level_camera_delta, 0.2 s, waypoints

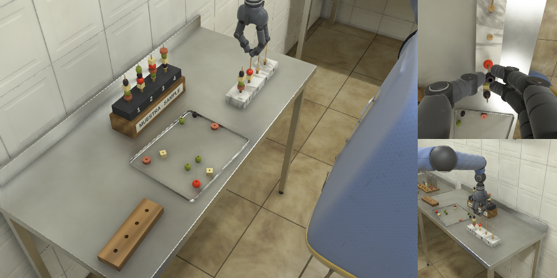R 156 880 1347, 3 100 1, 86 -2 -52, 6, tips 0 -14 177, 15 14 178, -15 15 178. Base. Camera 1070, 0 71 71, 100 0 0

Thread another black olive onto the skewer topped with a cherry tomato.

R500510500500500500494t500504499i500496499m500497499 B500500500
